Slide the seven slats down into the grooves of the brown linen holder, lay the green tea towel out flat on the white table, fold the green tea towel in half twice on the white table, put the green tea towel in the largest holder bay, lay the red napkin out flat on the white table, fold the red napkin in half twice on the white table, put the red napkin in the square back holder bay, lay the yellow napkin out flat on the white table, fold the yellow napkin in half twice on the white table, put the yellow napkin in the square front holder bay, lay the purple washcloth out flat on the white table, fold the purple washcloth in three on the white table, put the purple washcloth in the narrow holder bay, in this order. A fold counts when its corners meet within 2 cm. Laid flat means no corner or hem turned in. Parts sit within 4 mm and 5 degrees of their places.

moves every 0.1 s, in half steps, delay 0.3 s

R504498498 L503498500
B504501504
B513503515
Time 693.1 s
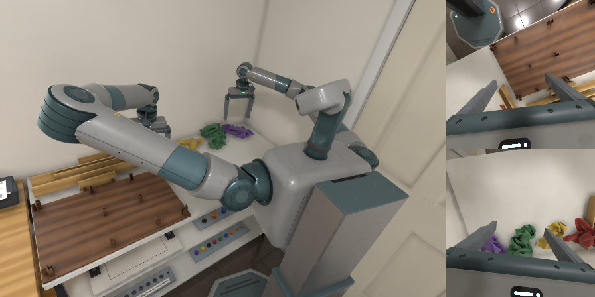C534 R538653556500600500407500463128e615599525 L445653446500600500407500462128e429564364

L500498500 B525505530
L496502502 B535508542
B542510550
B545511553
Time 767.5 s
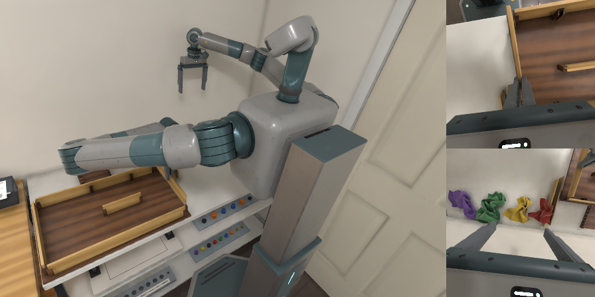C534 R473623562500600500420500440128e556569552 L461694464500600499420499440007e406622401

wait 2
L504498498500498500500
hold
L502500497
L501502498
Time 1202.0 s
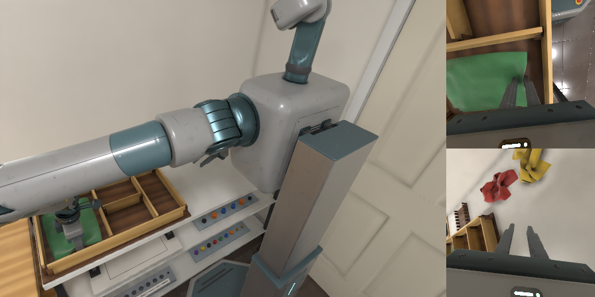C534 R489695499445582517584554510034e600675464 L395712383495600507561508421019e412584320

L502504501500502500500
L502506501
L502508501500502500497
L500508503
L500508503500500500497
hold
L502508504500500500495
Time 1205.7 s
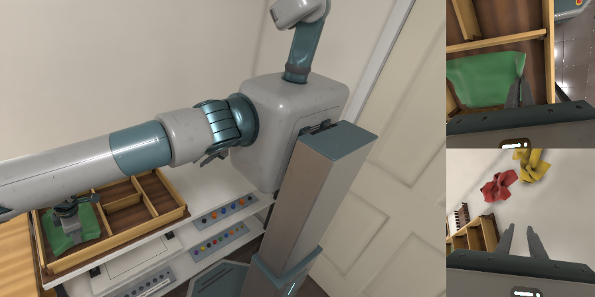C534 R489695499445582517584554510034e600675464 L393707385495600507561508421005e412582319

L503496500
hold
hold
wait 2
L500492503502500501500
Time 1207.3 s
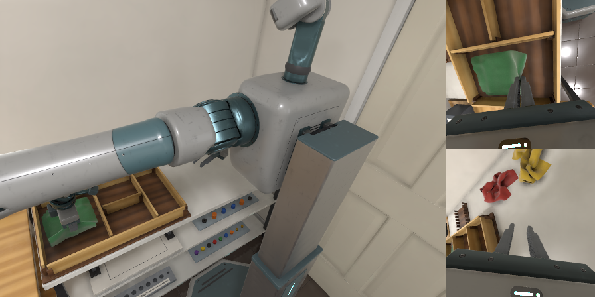C534 R489695499445582517584554510034e601675464 L389694390486597520559524423004e415574313

L487434520521500516500e523474467
L487432520521500516500
L488432519521500516500
L488432519522500514500
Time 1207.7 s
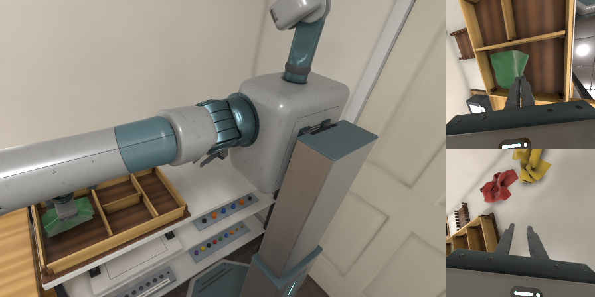C534 R489695499445582517584554510034e600675464 L386685394478593530557537426004e418568308

L491434518522500514500
L489432517521500516500
L492434514521500516500
L498438506517500513500
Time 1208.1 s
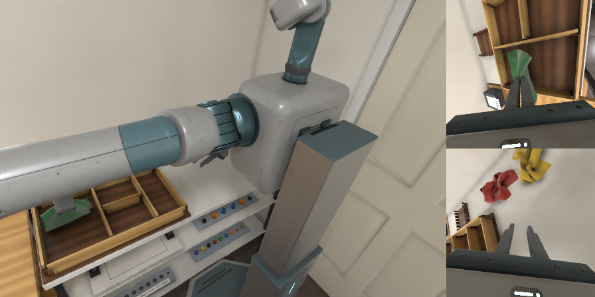C534 R489695499445582517584554510034e600675464 L384673398469585541552552432004e422564303

L505444496516500512500
L513450487513500510500e540490460
L520456477511500508500e548494456
L523458473510502507500e555498451
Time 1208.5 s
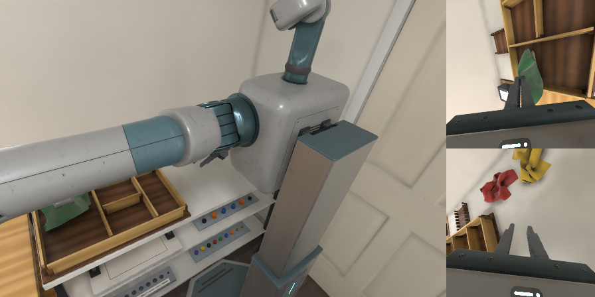C534 R489695499445582517584554510034e600675464 L382663400463578550548562438004e427561299

L526462469508502506500e559504452
L526462469508500506500e562506452
L527468468506500505500e562510455
L525474467506500505500e560508458
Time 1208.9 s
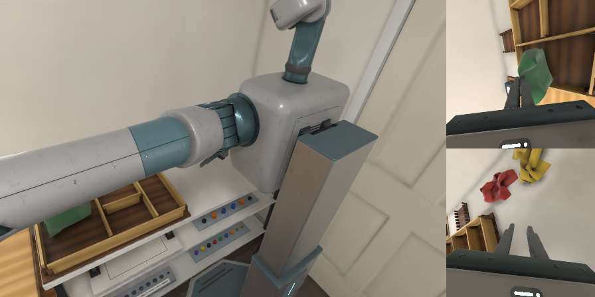C534 R489695499445582517584554510034e601675464 L384655397458572555544570443004e435559292

L527482465e556508462
L527490465e553508467
L528496466e551510469
L528498466e552512472
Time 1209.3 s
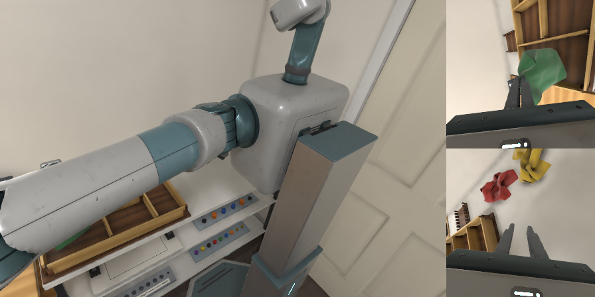C534 R489695499445582517583554510034e600676464 L388649392456568558542573446004e445560284

L530500465e551508473
L530500465e552508474
L530500465e551506476
L528500466e546498480
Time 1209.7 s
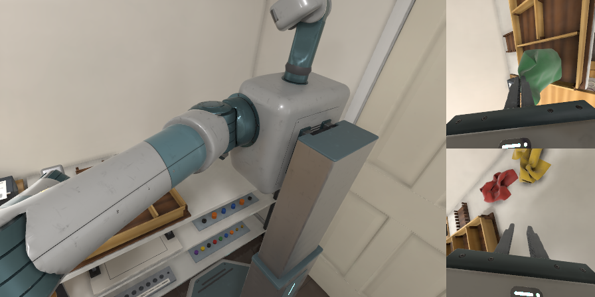C534 R489695499445582517584554510034e600675464 L392648386456568559541574447004e454562279

L529500469e539492485
L522500474e530490490
L516500482
L510498490
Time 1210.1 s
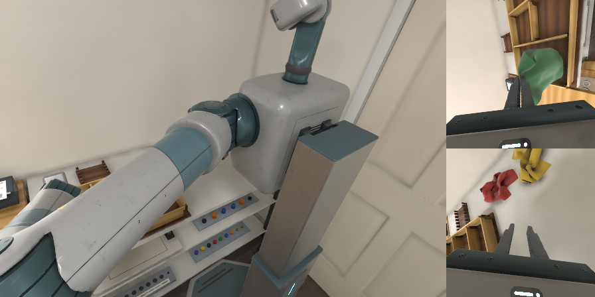C534 R489695499445582517584554510034e600675464 L397649380456568559541574447004e463563275

hold
hold
hold
L503498500
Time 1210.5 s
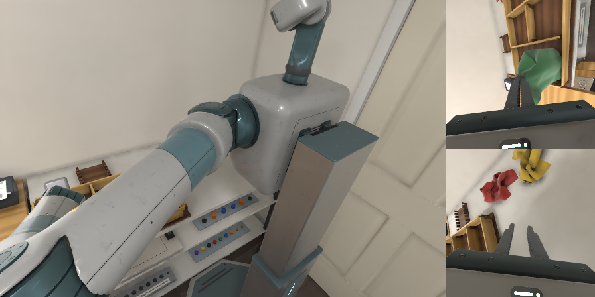C534 R489695499445582517583554510034e600676464 L399649376456568559541574447004e467562273

hold
hold
hold
hold
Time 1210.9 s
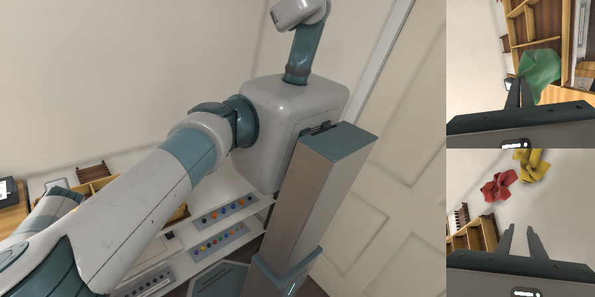C534 R489695499445582517584554510034e600676464 L400649376456568559541574446004e468561273

hold
hold
hold
hold
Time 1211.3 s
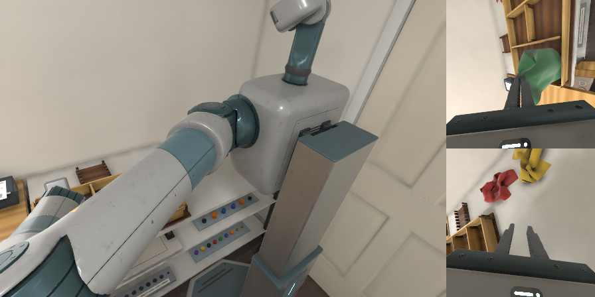C534 R489695499445582517584554510034e600676464 L400649376456568559541574446004e468561273

hold
hold
hold
hold
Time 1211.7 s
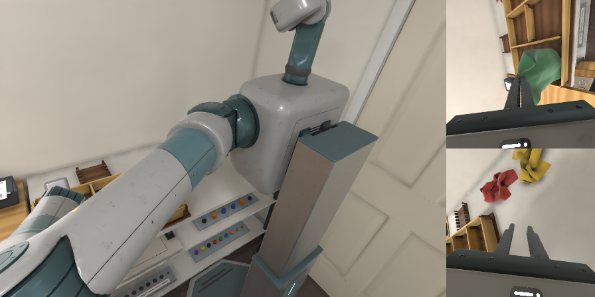C534 R489695499445582517584554510034e600676464 L400649376456568559541574447004e468561273

hold
hold
hold
hold
